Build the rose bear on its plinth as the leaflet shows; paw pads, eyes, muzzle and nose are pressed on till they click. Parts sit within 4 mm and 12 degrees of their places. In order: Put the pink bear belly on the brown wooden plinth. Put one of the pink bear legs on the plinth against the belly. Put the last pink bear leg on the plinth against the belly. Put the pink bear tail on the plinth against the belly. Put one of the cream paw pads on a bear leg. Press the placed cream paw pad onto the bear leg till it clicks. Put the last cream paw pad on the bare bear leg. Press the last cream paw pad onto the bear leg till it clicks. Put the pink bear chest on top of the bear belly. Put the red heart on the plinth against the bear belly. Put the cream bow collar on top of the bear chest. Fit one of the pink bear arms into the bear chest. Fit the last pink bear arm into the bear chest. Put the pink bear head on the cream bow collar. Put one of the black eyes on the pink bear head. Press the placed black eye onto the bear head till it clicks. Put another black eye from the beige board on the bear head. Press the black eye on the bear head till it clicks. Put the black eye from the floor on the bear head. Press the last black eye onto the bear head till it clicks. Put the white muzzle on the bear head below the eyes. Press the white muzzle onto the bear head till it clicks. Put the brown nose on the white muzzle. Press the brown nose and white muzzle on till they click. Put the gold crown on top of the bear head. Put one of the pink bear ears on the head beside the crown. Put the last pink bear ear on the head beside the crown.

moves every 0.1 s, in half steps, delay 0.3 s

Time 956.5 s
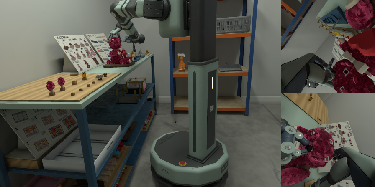C516 R446516689488598517416499445081t512489603i517590604m504589605r489590602e536458666 L463514676404499528472503404000t512470604i513452606m505463562r492467555e467463595

Lt501494498i501507497m500500498r500499498
Li501507498m500500497r500500497
Ri503495502
Lm500500497r500500498
Ri503494502 Lm500500497r500499498
hold
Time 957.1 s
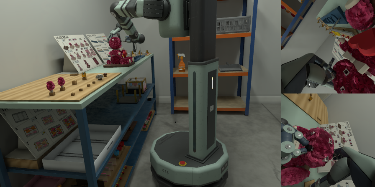C516 R446515689488598517416499445081t512490603i518590604m504589605r489590602e536458666 L464514676404499528472503404000t513470604i514453605m505463560r492466553e467463595

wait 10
Ri504495501
hold
hold
hold
Ri503495501 Lm500500499r500500499
Ri502494502
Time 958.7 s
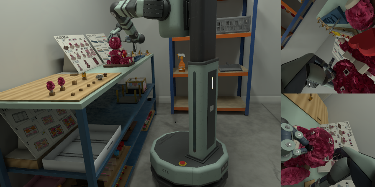C516 R446516690488598517416499445081t512490603i518588604m504589605r489590602e536458666 L464514676404499528472503404000t513470604i514454605m505463557r492465551e467463595

Ri502492502
Ri502491502
Ri502490503
Ri502489503
Ri502489503
hold
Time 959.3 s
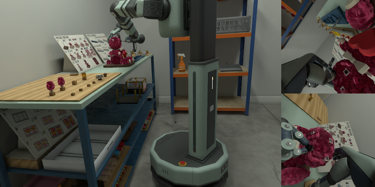C516 R446516690488598517416499445081t512490603i518586604m504589605r489590602e536458666 L464514676404499528472503404000t513470604i514454605m505463556r492465550e467463595

hold
hold
hold
hold
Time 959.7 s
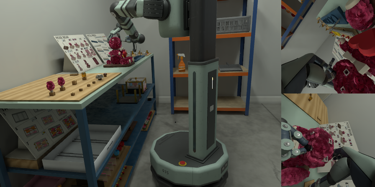C516 R446515689488598517416499445081t512490603i518584606m504589605r489590602e536458666 L464514676404499528472503404000t513470604i514454605m505463556r492465550e467463595

R509502494
R513502493
hold
R515502495 L490498500
L488498501
R515504495 L487496499
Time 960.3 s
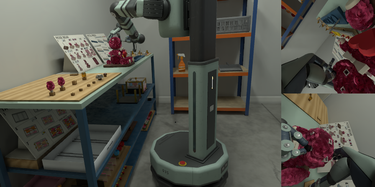C516 R446515689487598517416499445081t512490603i517584606m504589605r489590602e537457666 L464514676404499528472503404000t513470604i514454605m505463556r492465550e467463595

hold
hold
hold
Ri505488502
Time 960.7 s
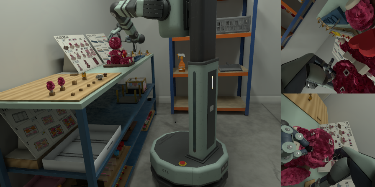C516 R447515689487598517416499446081t512490603i515586605m504589605r489590602e538456667 L464514676404499528472503404000t512470604i514454605m505463556r492465550e467463595

Ri506488502
hold
R511502494i506489503
Ri507489503
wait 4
Ri507487503
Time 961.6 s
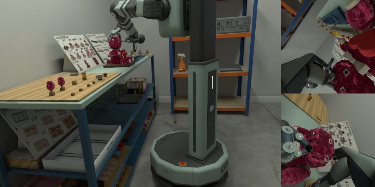C516 R447515689488598517416499446081t512490603i517587604m504589605r489590602e538456667 L464514676404499528472503404000t512470604i514454605m505463556r492465550e467463595

hold
hold
Lt502493498i501505498
hold
hold
hold
Lm500500501
Lr500500501
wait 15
R515504493 L485498499
L484498500
R516504490 L482496500
R518504490 L480496500
Lt501494499i501507498
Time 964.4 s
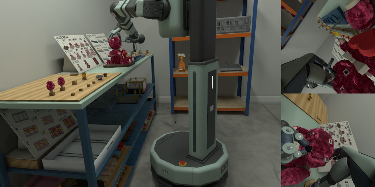C516 R447515689487598517416499447081t512490603i518587605m504589605r489590602e538456667 L464514676404499528472503404000t513470604i514453605m505463557r492465551e467463595

L480496500
Lm500500501
hold
hold
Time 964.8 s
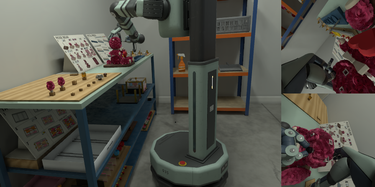C516 R448515689488598518415499447081t512490603i517589604m504589605r489590602e539455668 L464514676404499529471503404000t512469603i514453605m505463557r492465551e467463595

hold
hold
Lm500500499
Ri508485503
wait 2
Ri508485504
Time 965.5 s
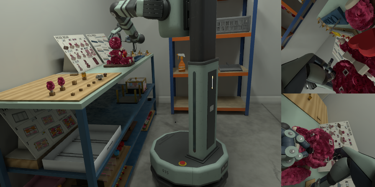C516 R448515689488598518415499447081t512489603i517589604m504589605r489590602e539455668 L464514677404499529471503404000t512469604i513453605m505463558r492465551e467463595

hold
hold
Lr500500499
hold
hold
hold
Ri508483504
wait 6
R511504494 L483496498
R507504496 L487496497
R505506497 L491496496
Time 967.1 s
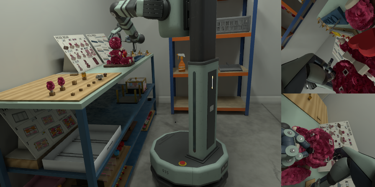C516 R448515689488598518415499447081t512489603i518590604m504589605r489590602e539455668 L464514677404499529471503404000t512469604i513453605m505463557r492465550e467463595

R503506495 L493496495
R503504495 L495496497m500500499
R502504498i505488502 L500496498
R500506498 L503496497
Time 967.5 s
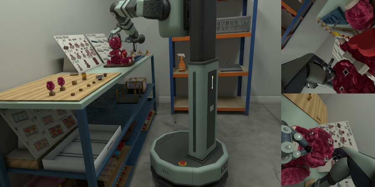C516 R447515689488598517416499446081t512489603i521586605m504589605r489590602e537456667 L464514676404499528472503404000t512469604i513453605m505463557r492465550e467463595

R499506496 L505498497t500494498i501506498m500500499
R498504498i501491502 L509498496i501506498
R495502497i498496501 L511500495t500497499r500499499
Ri497498500 L509498496t500503501i499495501m500500504r500500505
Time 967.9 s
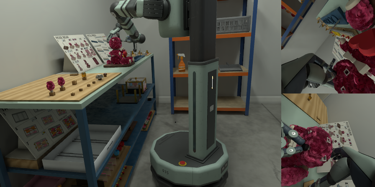C516 R445515690488598517416499445081t512490603i524579606m504589605r489590602e535459665 L465514676404499528472503404000t513468604i514456604m505463556r492465550e468463595

Ri496503499 L505498497
Ri496511498 Lt500502501
Ri496512498 Lm500500502r500501502
Ri497510498 Lm500500502
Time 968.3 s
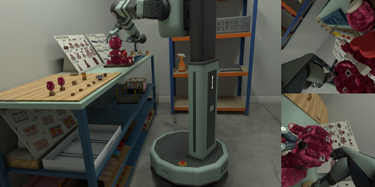C516 R443516690488598517417499445079t512490603i523574607m504589605r489590602e531464661 L466514675404499527472503404000t513467604i514455604m505463558r492465552e468463596

Ri498506498
Ri499504499 Lm500500502
hold
hold
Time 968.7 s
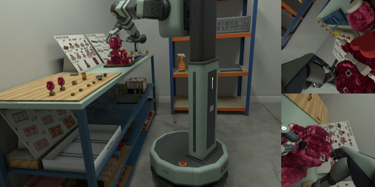C516 R443516690488598517417499444081t512490603i518586605m504589605r489590602e531464661 L466514675404499527472503404000t513469604i513452605m505463561r492466555e468463596

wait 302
L500498498500496500500t500503500i500498500
L500498498500494500500t500506500i499494500
L498498498500492500500t500509500i499492500
L498498498500492500500t500507500
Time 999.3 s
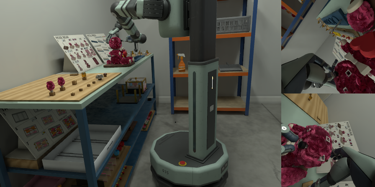C516 R443516690488598517417499444081t512489603i518589604m504589605r489590602e531464661 L466514675404499527473503404000t513469604i513452605m505463563r492466555e468463596

L496498499
L494500499
L494498501
L496498501
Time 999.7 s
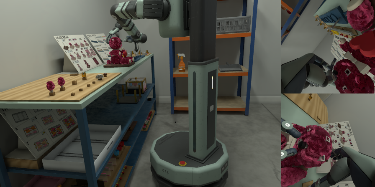C516 R443516690488598517417499444081t512489603i518589604m504589605r489590602e531464661 L465513675402499522478503402011t512477604i513445605m506463563r492466555e467466596

L496498499
L496498499
L498498498
hold
